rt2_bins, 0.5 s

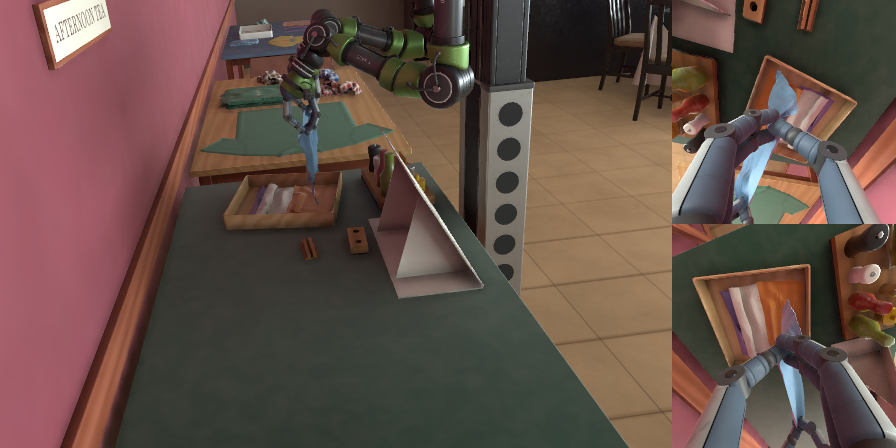R 377 -166 279, 1 6 -100, -98 20 0, 0, tips 0 -4 146, 12 0 145, -12 5 147. L 406 11 271, 1 -7 -100, 99 16 0, 0, tips 0 -3 143, 12 -14 147, -12 -15 144. Base. Camera 467 1622 743, -7 -90 -42, -99 11 -7

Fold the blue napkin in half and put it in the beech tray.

0 110 144 129 128 132 136 255 128 128 128 128 128 128 128 128 128 104 145 128 127 133 136 255 128 128 128 128 128 128 128 128 128 128 128 128
